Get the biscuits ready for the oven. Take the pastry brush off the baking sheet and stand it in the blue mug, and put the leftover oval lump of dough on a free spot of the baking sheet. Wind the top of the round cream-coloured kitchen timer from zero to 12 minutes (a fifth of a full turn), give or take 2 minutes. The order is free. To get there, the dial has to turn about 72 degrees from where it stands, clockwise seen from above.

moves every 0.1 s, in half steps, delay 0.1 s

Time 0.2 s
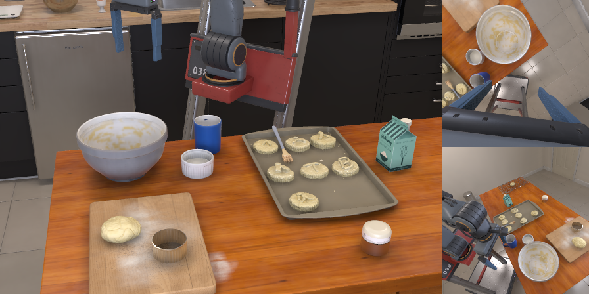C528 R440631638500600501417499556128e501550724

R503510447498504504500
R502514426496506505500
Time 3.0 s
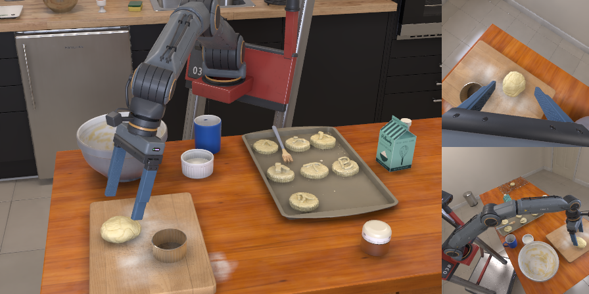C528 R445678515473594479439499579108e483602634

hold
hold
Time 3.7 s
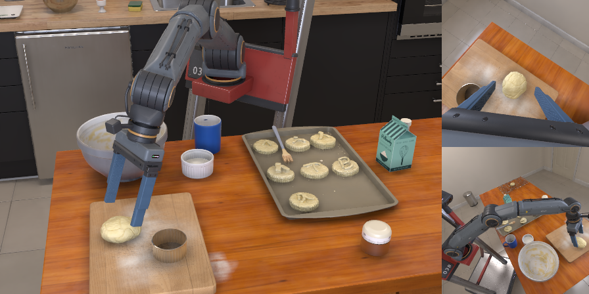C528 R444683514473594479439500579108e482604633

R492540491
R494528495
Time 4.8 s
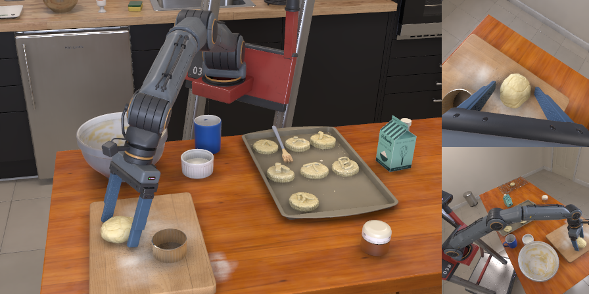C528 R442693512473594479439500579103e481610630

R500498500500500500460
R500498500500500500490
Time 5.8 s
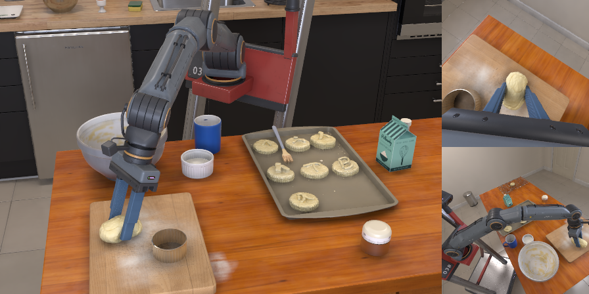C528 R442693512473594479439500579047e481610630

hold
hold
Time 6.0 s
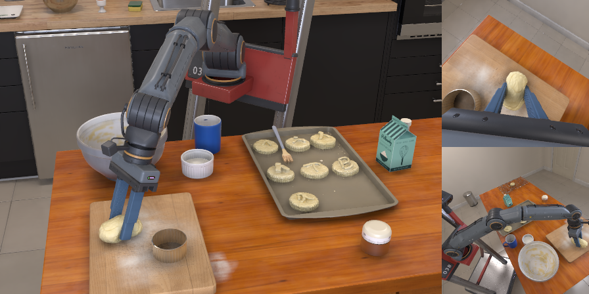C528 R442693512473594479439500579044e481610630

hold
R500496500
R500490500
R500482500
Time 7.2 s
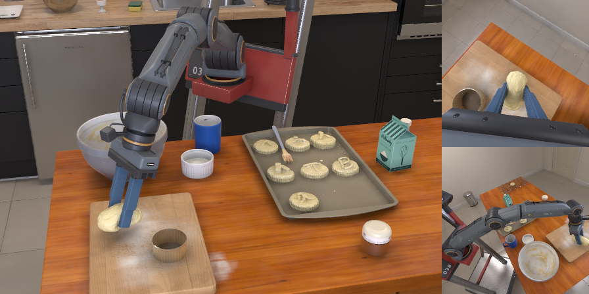C528 R442685512473594479439500579043e481608631

hold
hold
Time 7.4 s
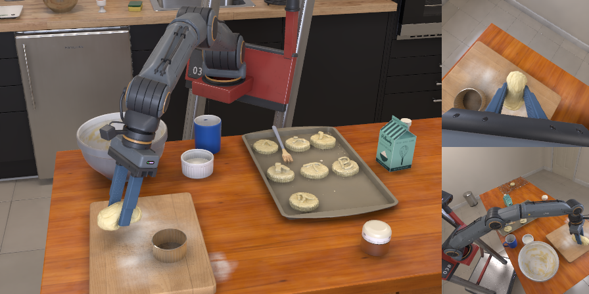C528 R442684512473594479439500579043e481608631

hold
R517498508502494499500
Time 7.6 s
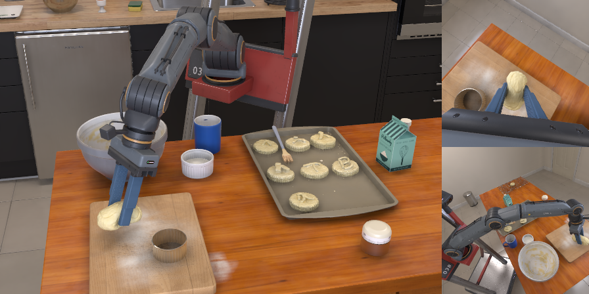C528 R442684512473594479439500579043e481608631

R536496514502488499500
R562490523504480499500
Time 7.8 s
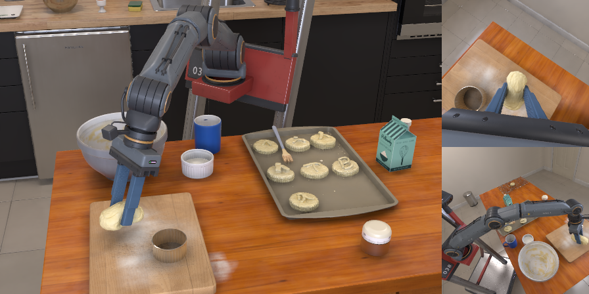C528 R444684513474594479436500577043e482607631

R581490529506474498500
R597488535506468498500
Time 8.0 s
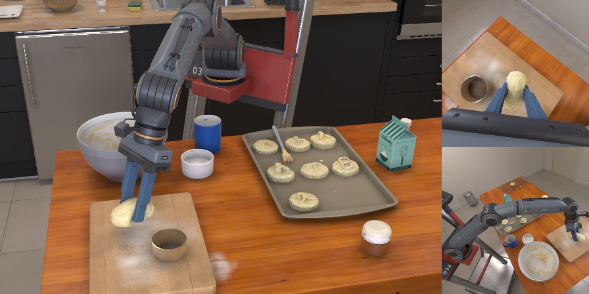C528 R451683515476595478430499572043e484602634

R602488539505466497500
R605492540505464497500
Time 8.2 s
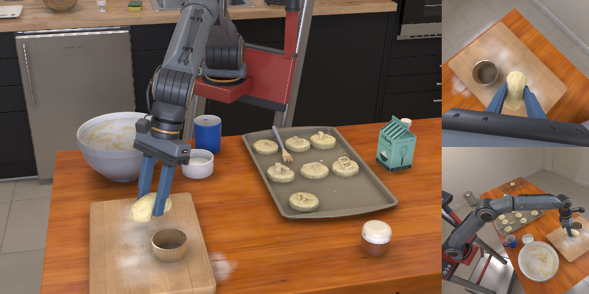C528 R462682519479595477422498563043e488595637

R605494540505464497500
R606496539505464497500
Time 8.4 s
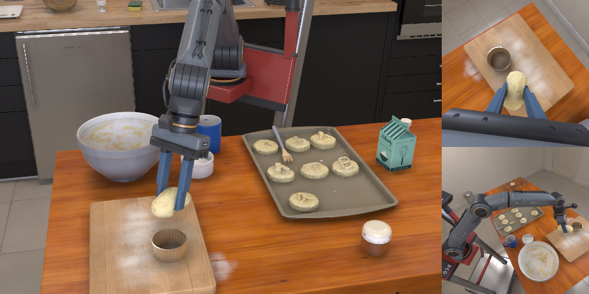C528 R473681523483596476415498552043e492589642

R606496539505466497500
R605498540505466497500
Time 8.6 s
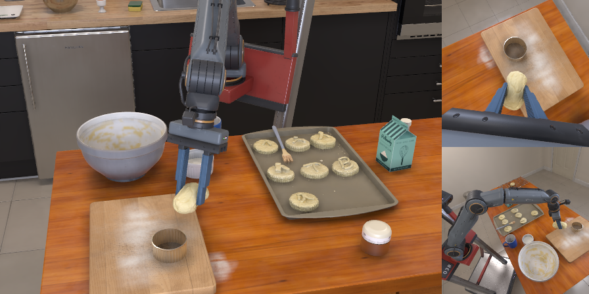C528 R484681527487596476409498540043e496584645

R605498540502464496500
R604498538502464496500
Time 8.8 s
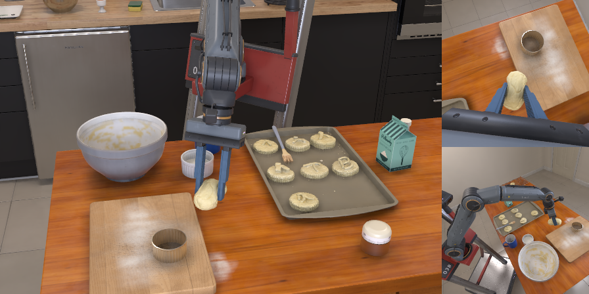C528 R495681531491597476404498529043e499580649

R606498539502464496500
R605500540501464497500
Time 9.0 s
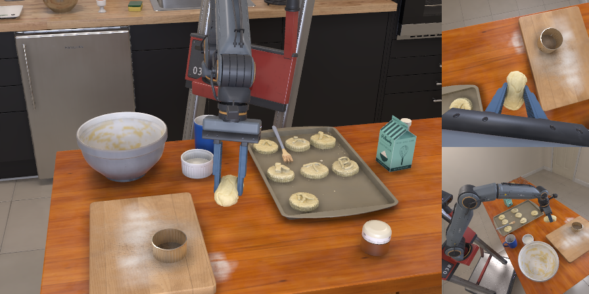C528 R506681535495597475401499515043e503577652

R605500540501466497500
R605504540501466497500
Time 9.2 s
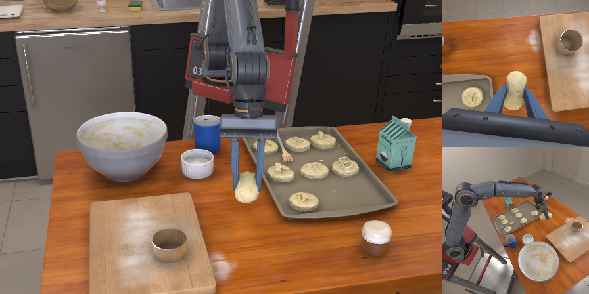C528 R517681539499597475400500502043e506575655

R605504537498464497500
R605504540498464497500
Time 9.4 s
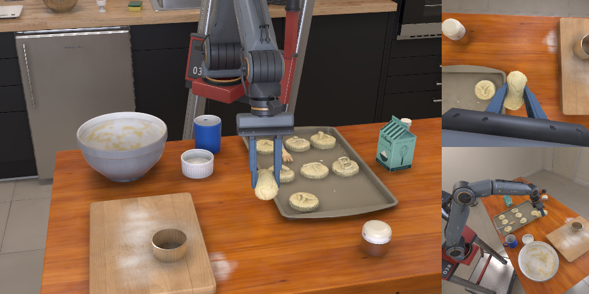C528 R528681543503597475401501490043e509573658

R605504540498464497500
R604506538496464498500
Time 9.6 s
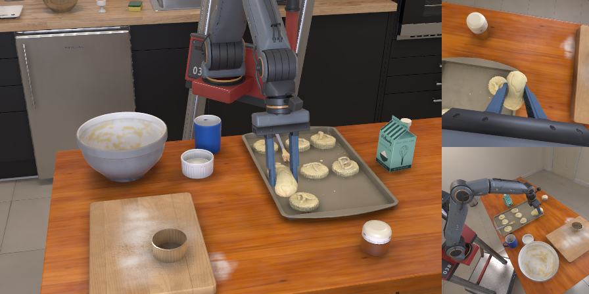C528 R539682548507596475403501477043e513571660

R604506538495466496500
R604508538495466496500
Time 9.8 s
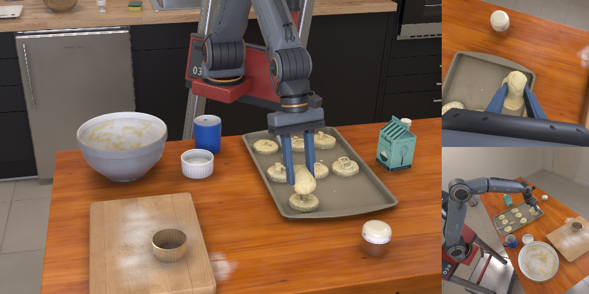C528 R551683552511596474407501464043e516570662

R604512538493466497500
R600516536493466497500
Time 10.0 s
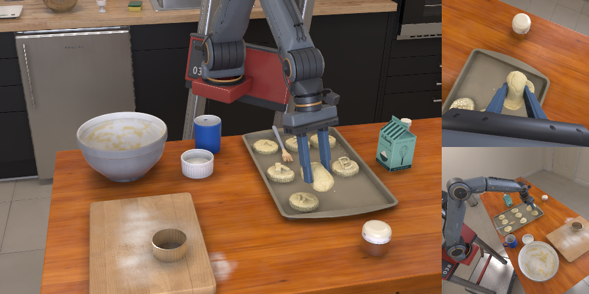C528 R562684556515595474412501453043e519570664

R590520533494470499500
R569532526496476498500
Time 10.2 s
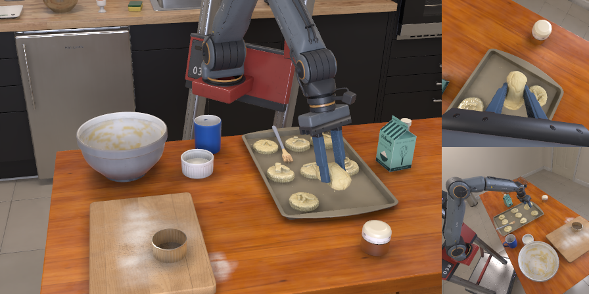C528 R572686559519595474418500442043e522570665

R550540519496484498500
R523544509499492498500
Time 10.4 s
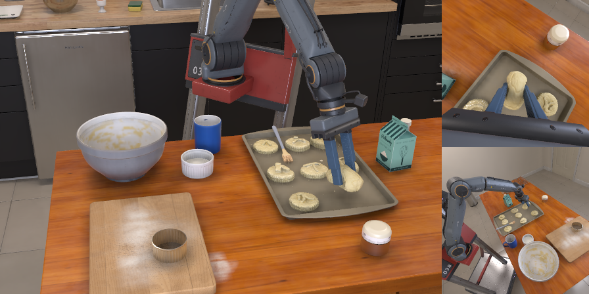C528 R579690562521594474423500436043e525570665

R511542505
R500530500
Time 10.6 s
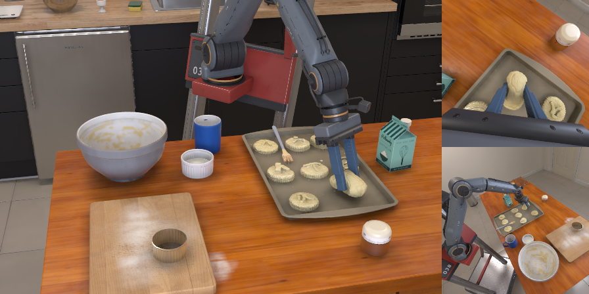C528 R581695563522594474425500434043e527572664

R500514500
R499506498
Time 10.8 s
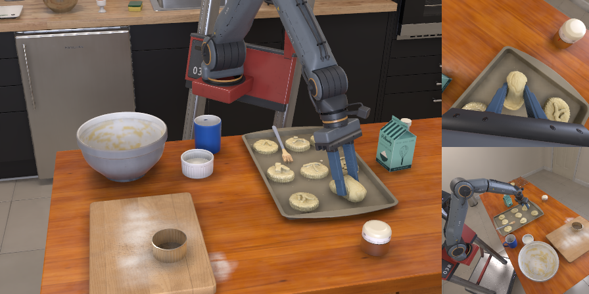C528 R581697563522594474425500434043e527573663

hold
hold
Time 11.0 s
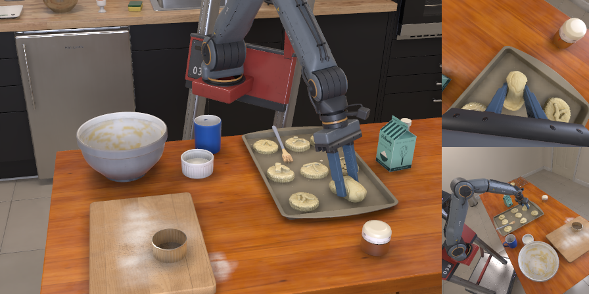C528 R581698563522594474425500434043e528573662

R500502500500500500532
hold
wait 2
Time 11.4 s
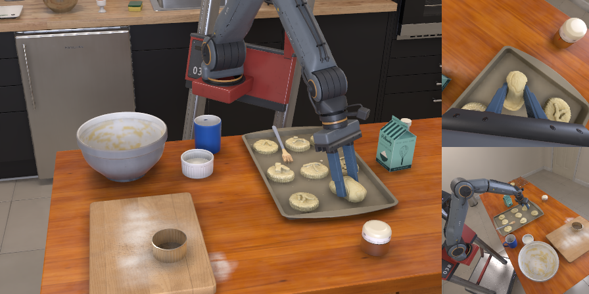C528 R581698563522594474425500434043e528573662

hold
hold
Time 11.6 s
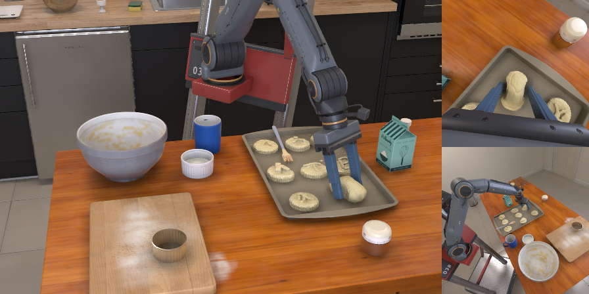C528 R581698563522594474425500434075e528573662

R498496501
R496486505
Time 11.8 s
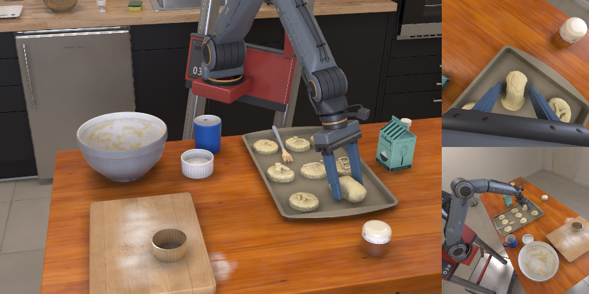C528 R581698563522594474425500434075e528573662

R493470507
R490452510499498498500
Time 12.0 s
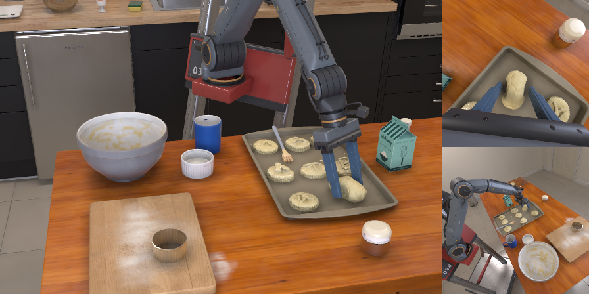C528 R580696563522594474425500434075e527573663

R486438505
R487434487498496497500
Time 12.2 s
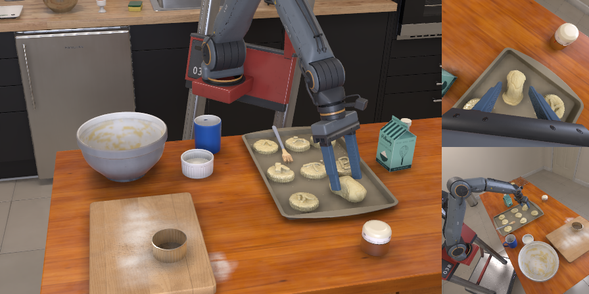C528 R579690564523594474425500434075e526571665

R490438461495492493514
R494448431493486490500
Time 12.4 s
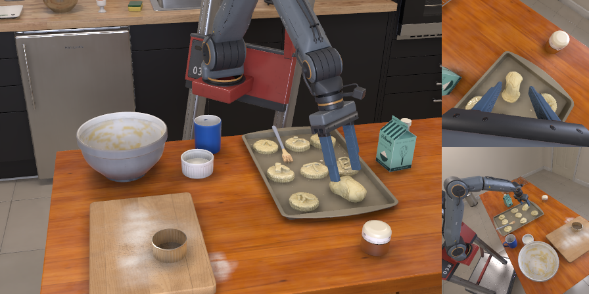C528 R578684562525593473426500432075e524568668

R497458410492484488500
R498470395491484487500
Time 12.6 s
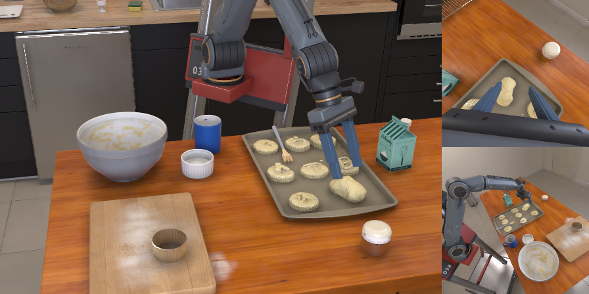C528 R578678554530591473430501428075e522569666

R500478391488482486500
R499488389485482486500
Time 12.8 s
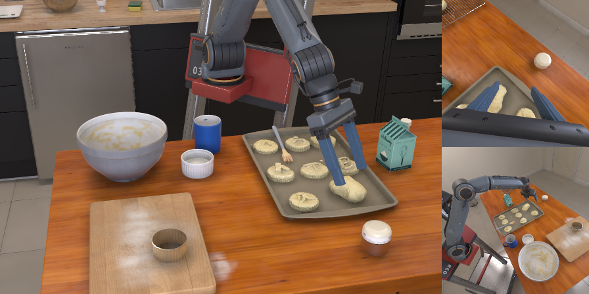C528 R577675543536589472435502424089e521574659

R500494391485484486500
R498502395487484485500
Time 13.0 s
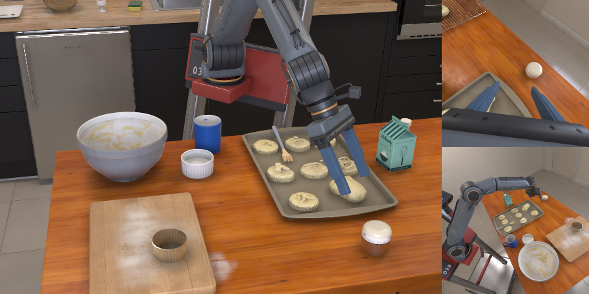C528 R577674531542586471440502420089e520580652

R500508405488486486500
R498510426489490491500
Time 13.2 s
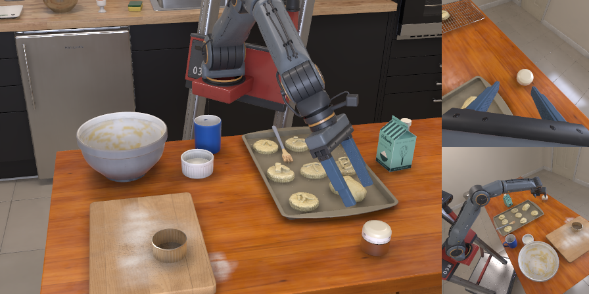C528 R577675520548582470445502416089e519588644

R502508450490494492500
R499504474
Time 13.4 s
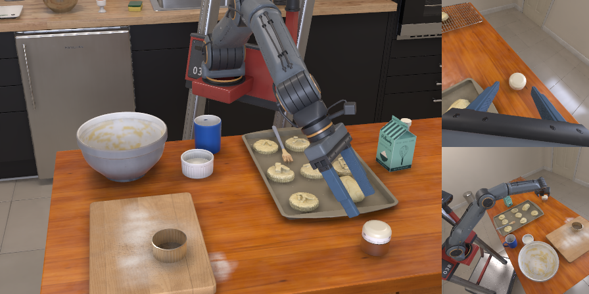C528 R577676514551580469448500414089e518596638

R499502491
R502498499499500498500
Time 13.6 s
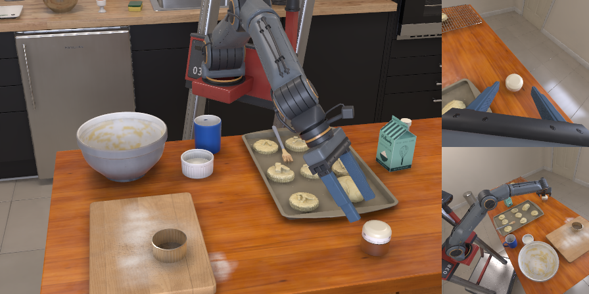C528 R577677512553579468449500414089e518599636

hold
hold
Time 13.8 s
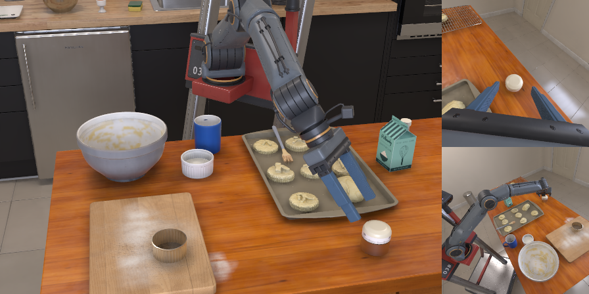C528 R577676511553578468449500414089e518599636

R508510497
R517522493
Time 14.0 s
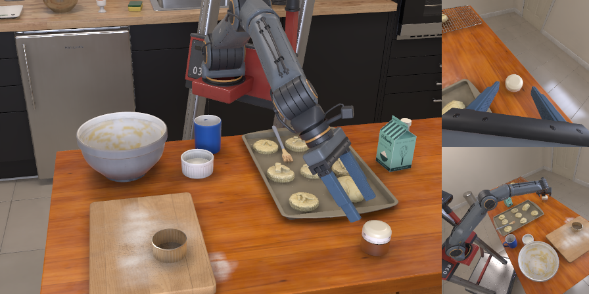C528 R577676511553578468449500414089e518599636

R528536488
R531542486
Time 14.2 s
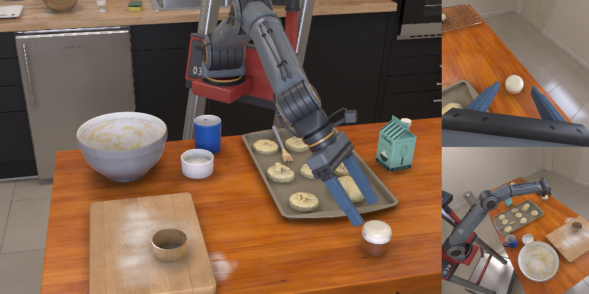C528 R580679510553578468449500414089e519600635

R530542484
R525534487500500500500
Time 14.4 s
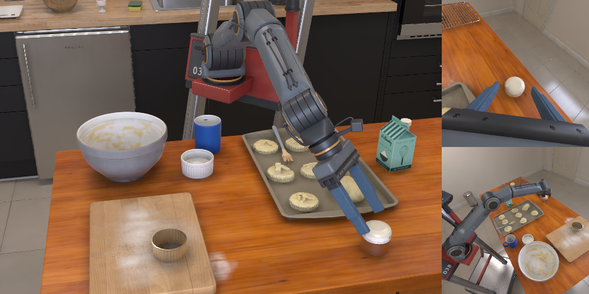C528 R583684509553579468449500414089e520605633

R519524492
R509512496
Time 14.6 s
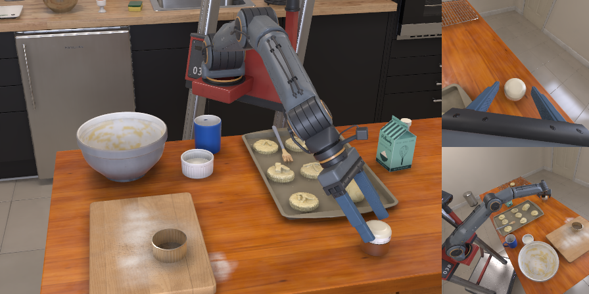C528 R586688508553579469449500414089e522609631

R503504498
R501500497
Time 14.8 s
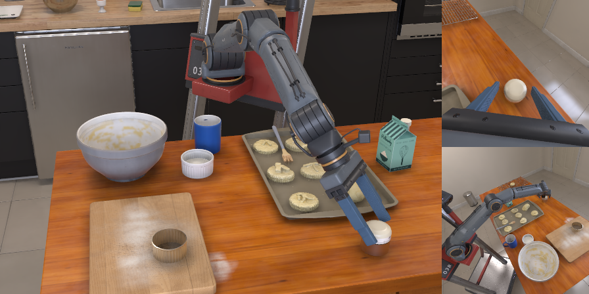C528 R586689507553579469449500414089e523610630

hold
R498500501500500500460
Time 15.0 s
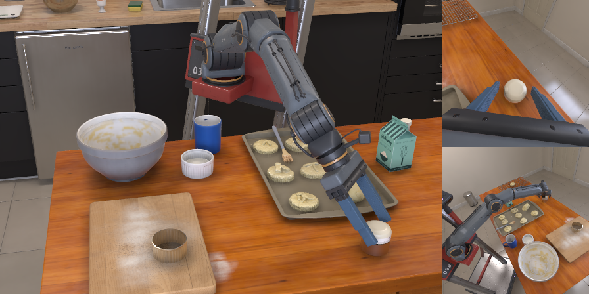C528 R587689507553579468449500414089e523611630

R498500501500500500460
R500500500500500500460
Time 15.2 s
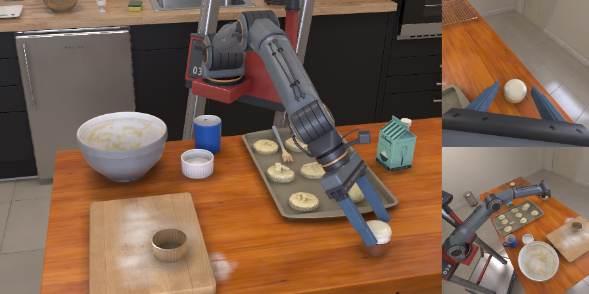C528 R586689507553579468449500414089e523611630

hold
R500500500500500500460
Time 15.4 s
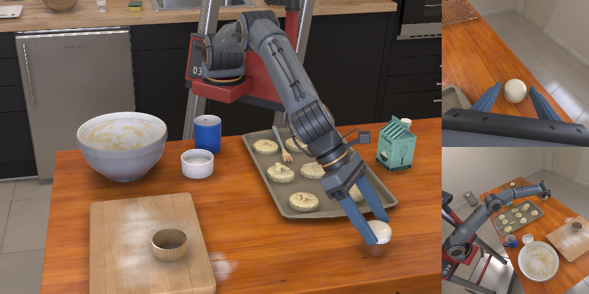C528 R586689507553579468449500414068e523611630

R500500500500500500460
R500500500500500500490
R500500500500500500490
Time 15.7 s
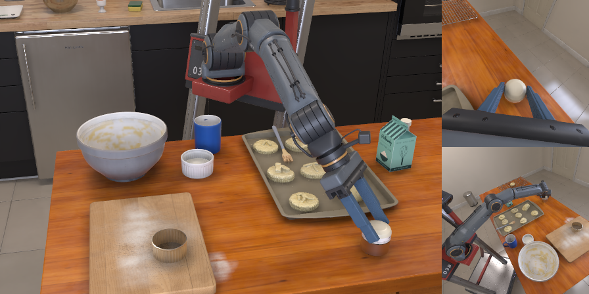C528 R586689507553579468449500414061e523611630

R500500500500500500490
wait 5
R500504500
R500510500
R500516500500504500500
R500520500500512500500
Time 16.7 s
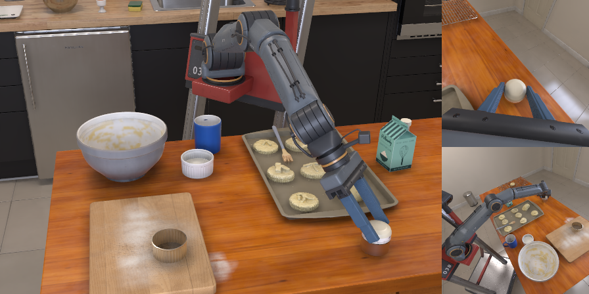C528 R586689507553579468449500414061e523611630

R499522498501524502500
R499524498501532502500
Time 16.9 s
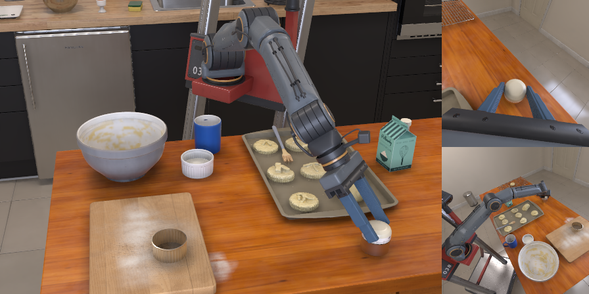C528 R586689507552578465444500417061e523609631

R500524500501538502500
R498524501504540502500
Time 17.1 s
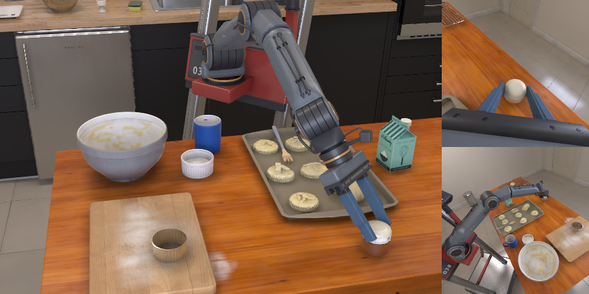C528 R586689507547578458434500425061e524605633

R499524503504540502500
R499524503506538501500
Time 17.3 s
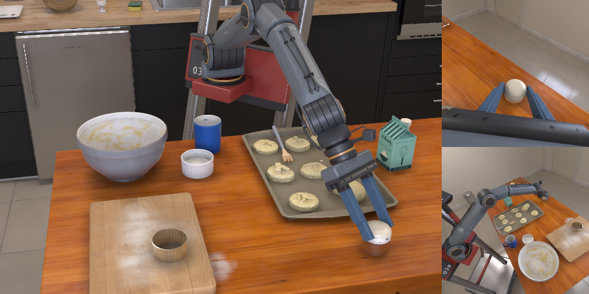C528 R586689506540578451423499436061e526601636

R499526503504538499500
R501526504504538499500
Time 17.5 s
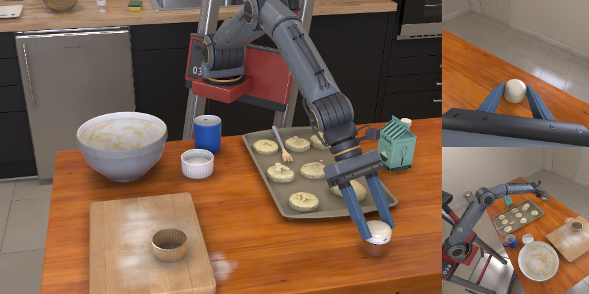C528 R586689506532578446415499448061e529599638

R501526504506538498500
R501526504506536498500
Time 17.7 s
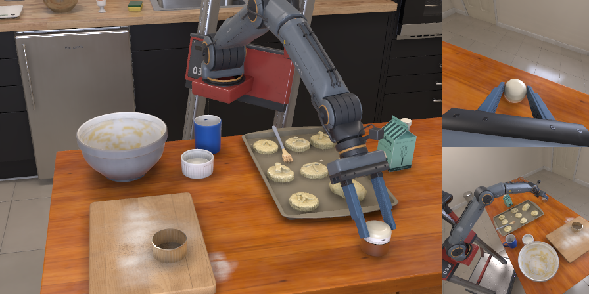C528 R586689506524577441408498461061e531598640

R502526506506538498500
R502528506508538497500
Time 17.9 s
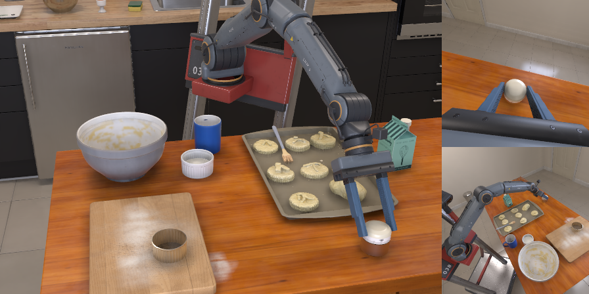C528 R585689506516577438404499474061e534598641

R502528506508538497500
R502526506506540498500
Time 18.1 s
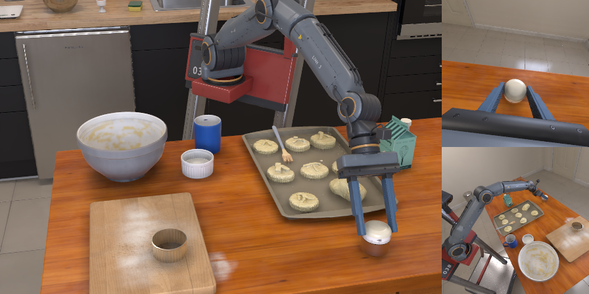C528 R585689506507577437401499488061e537599641

R502526506506540498500
R503526505506540498500
